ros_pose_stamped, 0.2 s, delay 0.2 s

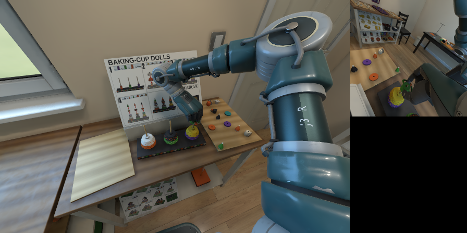R 474 -198 923, 6 -21 -98, -85 -53 6, 10, tips 15 29 125, 15 63 126, 7 44 67, -10 42 59, -21 41 54. Base. Head -14 43. Camera 134 -23 1281, 71 -18 -69, -25 -97 0
pose: {position: {x: 0.4745, y: -0.1977, z: 0.9227}, orientation: {x: 0.871, y: -0.479, z: 0.078, w: 0.079}}
gripper: {position: 0.0098}
thumb: {thumb_x: 0.0148, thumb_y: 0.0286, thumb_z: 0.1248}
index: {index_x: 0.0153, index_y: 0.0629, index_z: 0.1259}
middle: {middle_x: 0.0066, middle_y: 0.0438, middle_z: 0.0666}
ring: {ring_x: -0.0104, ring_y: 0.0416, ring_z: 0.0590}
little: {little_x: -0.0214, little_y: 0.0406, little_z: 0.0538}
base: {forward: 0.0000, left: 0.0000, turn_left: 0.000}
head: {pan: -0.251, tilt: 0.752}

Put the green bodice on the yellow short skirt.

pose: {position: {x: 0.4736, y: -0.1978, z: 0.9079}, orientation: {x: 0.871, y: -0.479, z: 0.078, w: 0.078}}
gripper: {position: 0.0000}
thumb: {thumb_x: 0.0159, thumb_y: 0.0367, thumb_z: 0.1229}
index: {index_x: 0.0163, index_y: 0.0552, index_z: 0.1240}
middle: {middle_x: 0.0065, middle_y: 0.0438, middle_z: 0.0664}
ring: {ring_x: -0.0097, ring_y: 0.0411, ring_z: 0.0595}
little: {little_x: -0.0209, little_y: 0.0405, little_z: 0.0538}
